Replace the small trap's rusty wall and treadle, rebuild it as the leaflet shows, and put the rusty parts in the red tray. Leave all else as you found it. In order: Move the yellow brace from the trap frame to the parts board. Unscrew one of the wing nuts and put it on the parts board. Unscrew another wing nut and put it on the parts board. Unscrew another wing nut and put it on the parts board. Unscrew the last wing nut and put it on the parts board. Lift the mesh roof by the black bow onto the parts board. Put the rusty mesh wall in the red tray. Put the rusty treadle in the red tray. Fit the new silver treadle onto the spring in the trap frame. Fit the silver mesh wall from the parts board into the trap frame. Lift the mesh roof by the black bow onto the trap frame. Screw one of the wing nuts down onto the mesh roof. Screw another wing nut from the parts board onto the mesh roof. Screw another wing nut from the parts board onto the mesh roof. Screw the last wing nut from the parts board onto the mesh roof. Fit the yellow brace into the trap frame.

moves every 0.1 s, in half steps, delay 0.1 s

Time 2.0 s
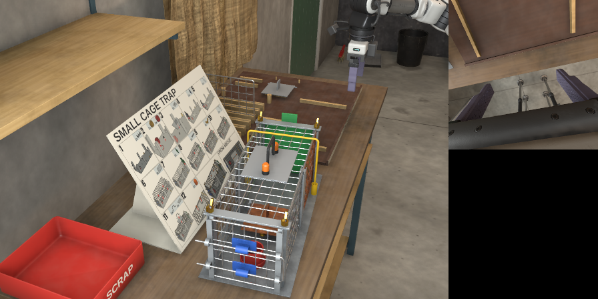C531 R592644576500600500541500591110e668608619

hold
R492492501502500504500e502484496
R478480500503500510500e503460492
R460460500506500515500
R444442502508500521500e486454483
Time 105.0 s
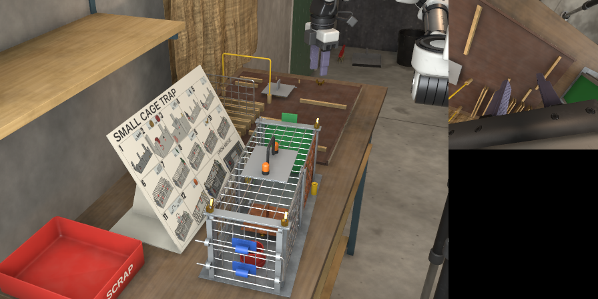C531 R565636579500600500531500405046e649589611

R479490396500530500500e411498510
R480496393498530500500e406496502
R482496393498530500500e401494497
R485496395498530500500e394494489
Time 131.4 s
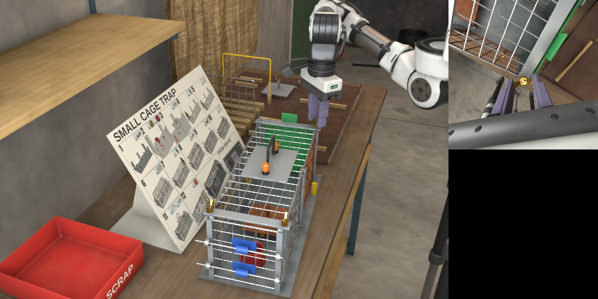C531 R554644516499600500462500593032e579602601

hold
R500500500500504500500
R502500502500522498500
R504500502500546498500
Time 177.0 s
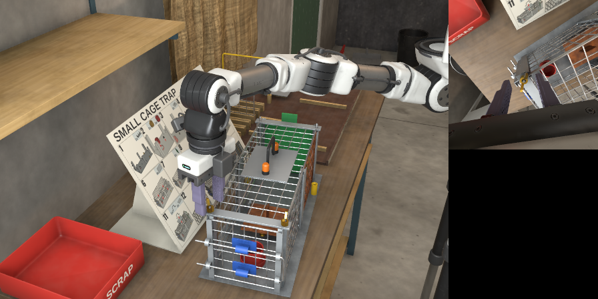C531 R489644434500600500569500573043e547605501

R500500500500610500500
R498500502500610500500
R500500500500608500500
R500500498500608500500
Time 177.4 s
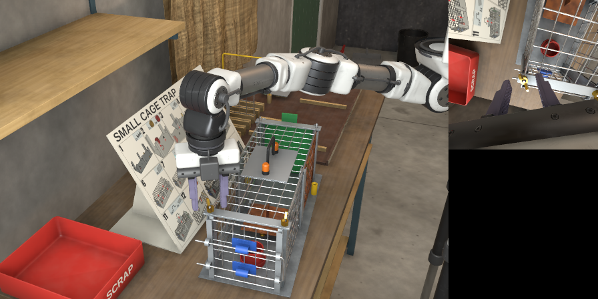C531 R489644434500600500600500504043e547604501

R500500500500610500500
R500500500500610500500
R500500500500608502500
R500500500500594500500
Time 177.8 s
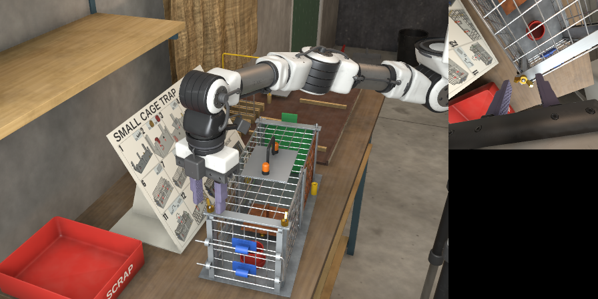C531 R489644434500600500574500433043e547604501

R500500500500574500500
R500500500500544500500
R500500500500518500500
hold
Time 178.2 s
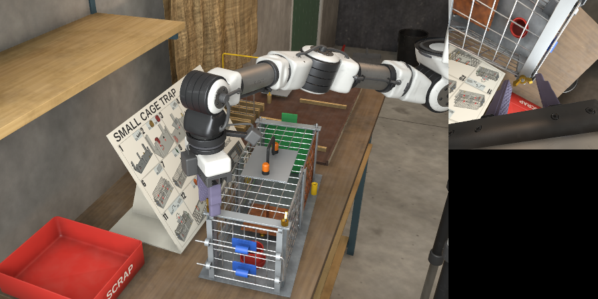C531 R489644434500600500538500407043e547603501

hold
R500500500500500500460
R500500500500500500460
R500500500500500500460
R500500500500500500463
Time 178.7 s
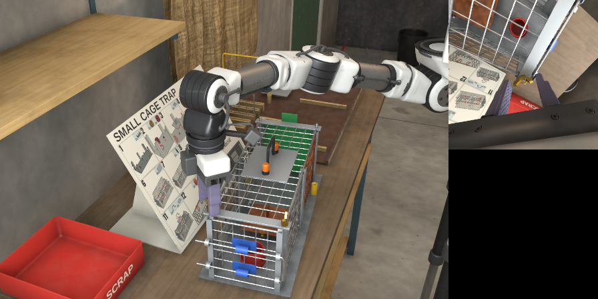C531 R489644434500600500537500407037e547603501

R500500500500498500500
R500500500500480500500
R500500500500456500500
R500500500500428500500
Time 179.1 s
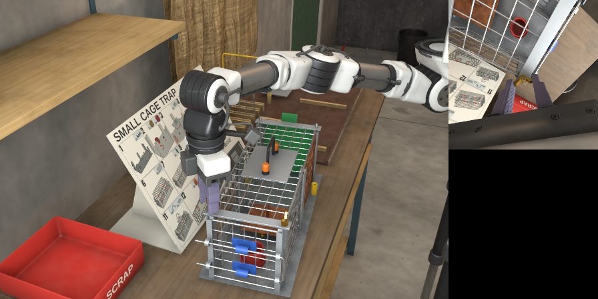C531 R489644434500600500542500409031e547603501

R500500500500406500500
R500500500500394500500
R500500500500390500500
R500500500500390500500
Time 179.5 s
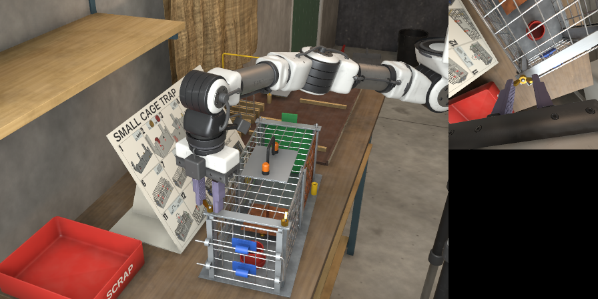C531 R489644434500600500586500449031e547604501

R500500502500390500500
R498500500500392500500
R498500500500392500500
R498500500500390500500
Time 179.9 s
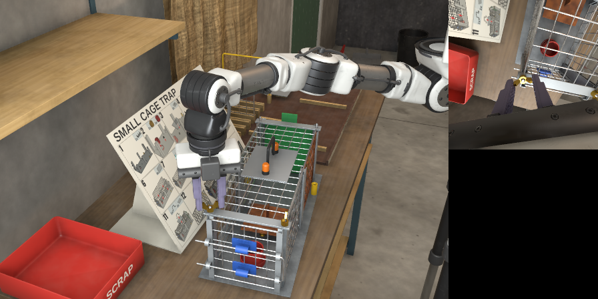C531 R490644434500600500597500524031e547604501

R496500502500390500500
R496500502500390500500
R496500500500390500500
R496500500500390500500
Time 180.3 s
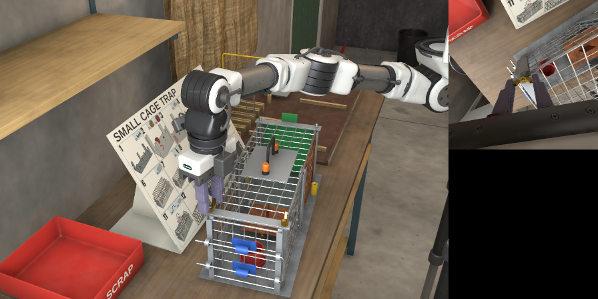C531 R490644434500600500552500585031e547605502

R496500500500392500500
R494500501500408500500
R494500499500426502500
R496500498500456502500
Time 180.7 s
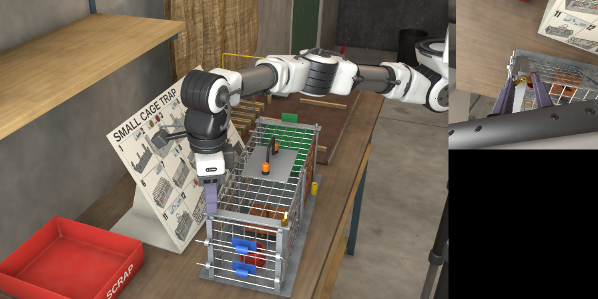C531 R490644435501600500482500598031e547605501

R496500498498482502500
hold
hold
hold
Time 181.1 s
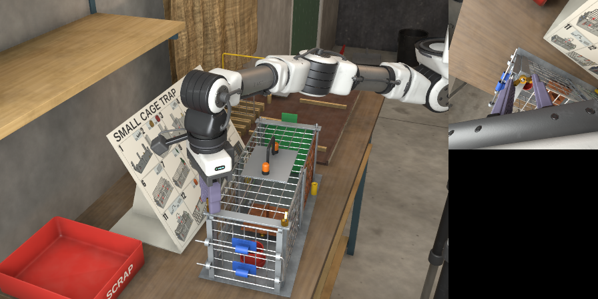C531 R490644435501600500462500593031e547605502

R500500500500500500500
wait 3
R500500500500500500515
R500500500500500500512
hold
hold
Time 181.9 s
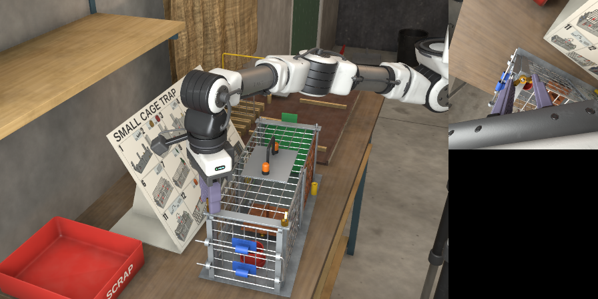C531 R490644435501600500462500592035e546605502

R500500500500506500500
R498500498500528502500
R496500498500554502500
R498500498500580500500
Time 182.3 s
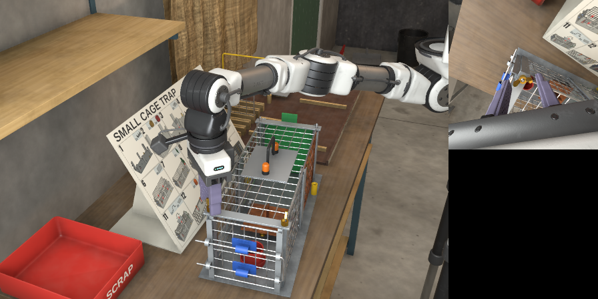C531 R490644435500600500469500595043e547605502

R498500498498598500500
R500500500500606500500
R500500500500610500500
R500500500500610500500
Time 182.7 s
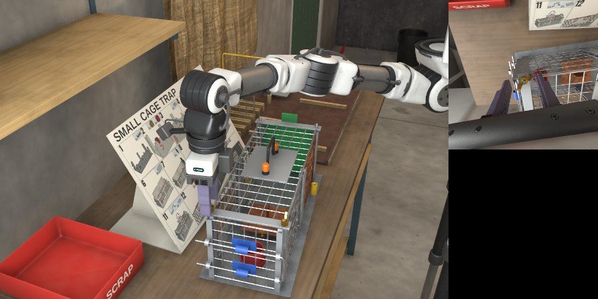C531 R489644434500600500532500595043e547605501

R500500500500610500500
R500500500500610500500
R500500498500610502500
R500500500500608502500
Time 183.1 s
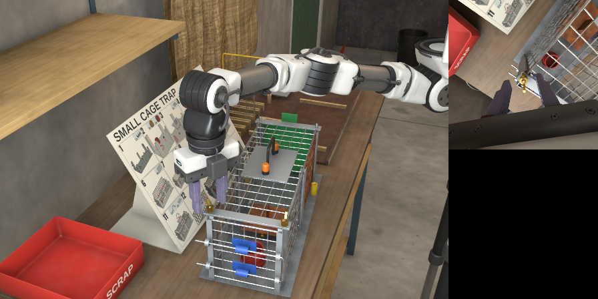C531 R489644434500600500589500545043e547605501

R500500500500608500500
R500500500498610500500
R500500500498610500500
R500500502500610500500
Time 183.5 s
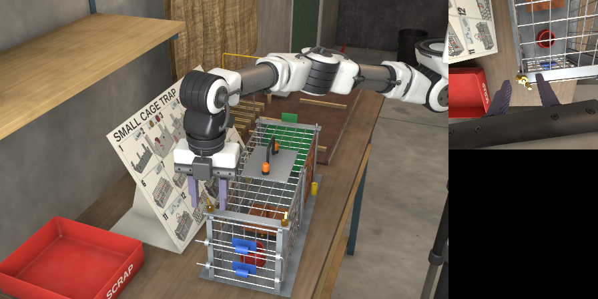C531 R489644434500600500595500470043e547604501

R500500500500606500500
R500500498500588500500
R500500500500564500500
R500500500500536500500
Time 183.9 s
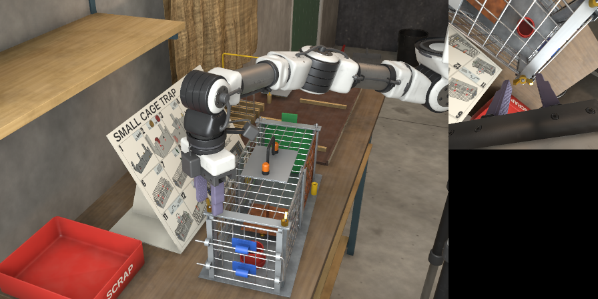C531 R489644434500600500551500414043e547603502

hold
hold
R500500500500498500460
R500500500500500500460
R500500500500500500460
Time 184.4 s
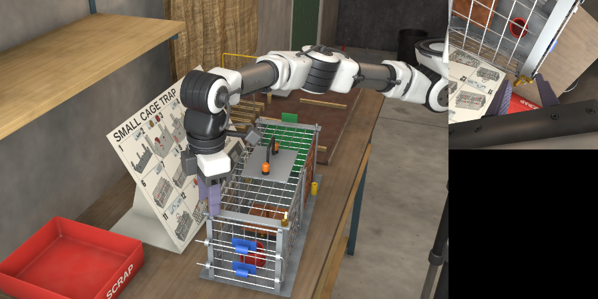C531 R489644434500600500537500407043e547603502

hold
hold
R500500500500500500468
hold
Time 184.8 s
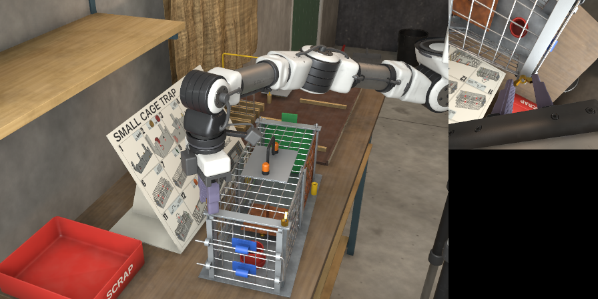C531 R489644434500600500537500407031e547603502

R500500500500484500500
R500500500500462500500
R500500500500434500500
R500500500500410500500
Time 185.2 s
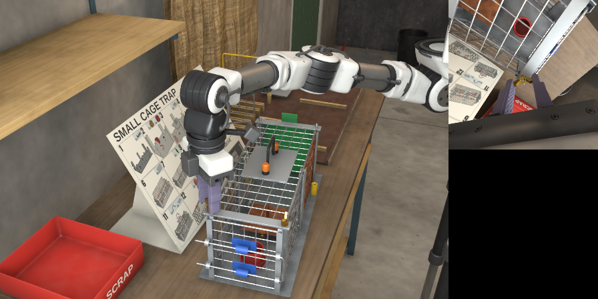C531 R489644434500600500553500415031e547603502

R500500500500396500500
R500500500500392500500
R498500502500390500500
R498500502500390500500
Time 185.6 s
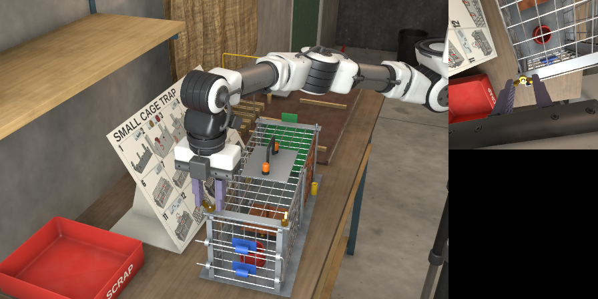C531 R489644434500600500596500472031e547604502

R498500502500390500500
R498500502500390500500
R498500500500390500500
R496500500500392500500
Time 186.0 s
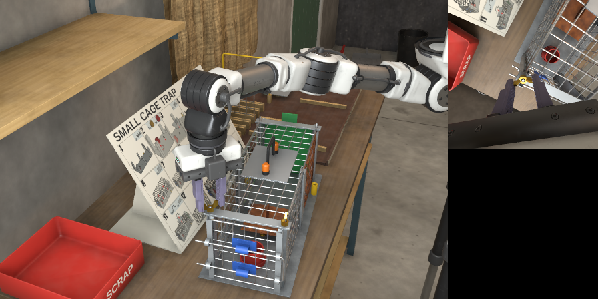C531 R490644434500600500588500548031e547605502

R496500500500392500500
R496500500500390500500
R496500500500390502500
R496500500500390502500
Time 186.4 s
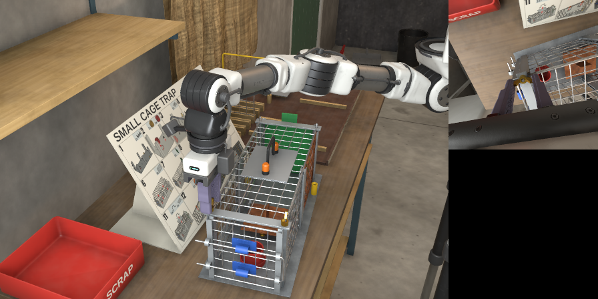C531 R490644434501600500530500596031e547605502

R496500498500402502500
R496500498500422502500
R496500498500450502500
hold
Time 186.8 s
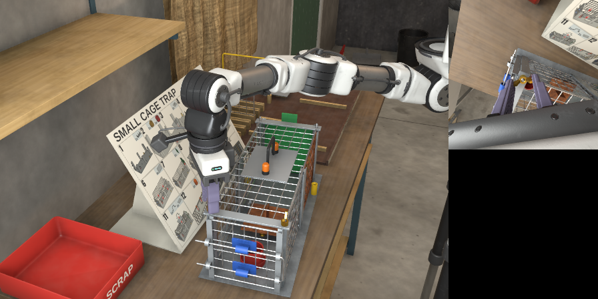C531 R490644435500600500468500595031e546606502

R496500498500494502500
hold
hold
R500500500500500500500
hold
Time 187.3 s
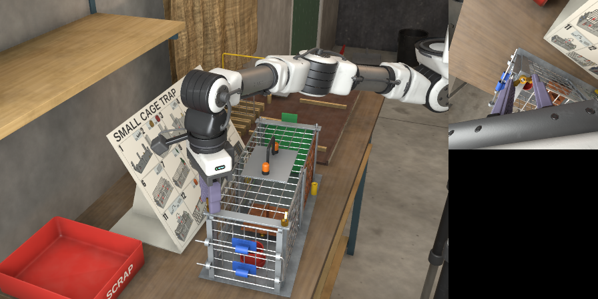C531 R490644435500600500462500592031e546606502

hold
hold
R500500500500500500515
R500500500500500500512
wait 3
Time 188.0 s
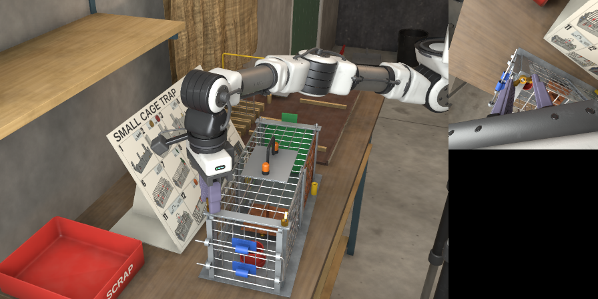C531 R490644435500600500462500592035e546606502

hold
R500500498500504500500
R498500498500524502500
R496500498500548502500
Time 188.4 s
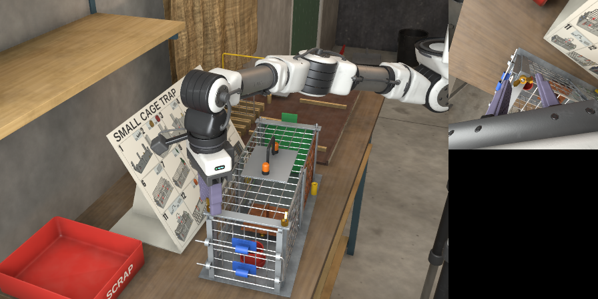C531 R490644434500600500464500593043e546606502

R498498500500574500500
R500498500500596500500
R500500500500606500500
R500500500500610500500
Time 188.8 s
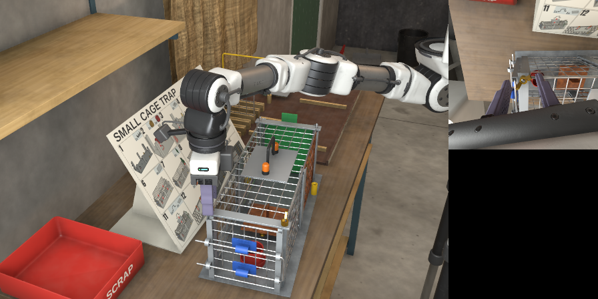C531 R489644434500600500519500598043e547605501

R500500500500610500500
R500500500500610500500
R500500498498608500500
R500500498498610500500
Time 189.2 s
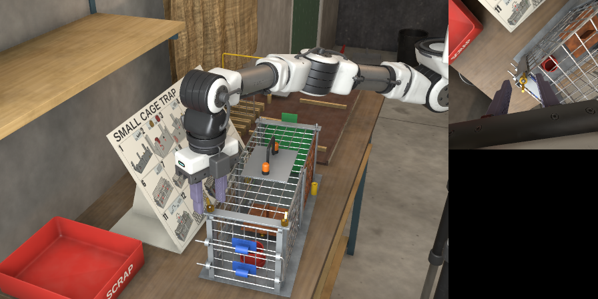C531 R489644434500600500583500556043e547605501

R500500500500610500500
R500500500500610500500
R500500500500608500500
R500500500500610500500
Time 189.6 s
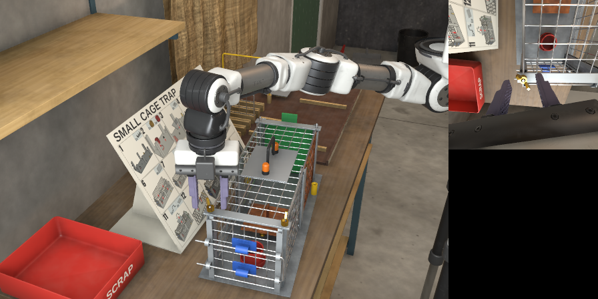C531 R489644434500600500598500483043e547604501

R500500500500610500500
R500498500500608500500
R498500500500592500500
R498500500500570500500
